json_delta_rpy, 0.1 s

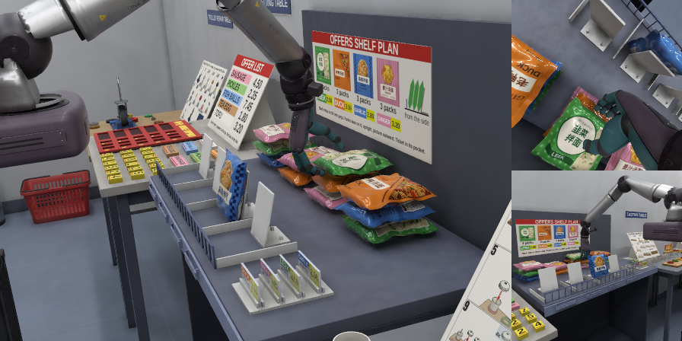R 678 107 113, 71 0 -71, -71 0 -71, 60, tips 15 9 125, 21 84 125, 4 84 125, -13 84 121, -28 87 109. Base. Camera 125 -1167 527, 27 92 -30, 95 -31 -8

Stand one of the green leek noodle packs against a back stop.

{"arm": {"position": {"x": 6.5, "y": -0.4, "z": 0.9}, "rotation": {"roll": -0.1, "pitch": -1.2, "yaw": 0.0}}}
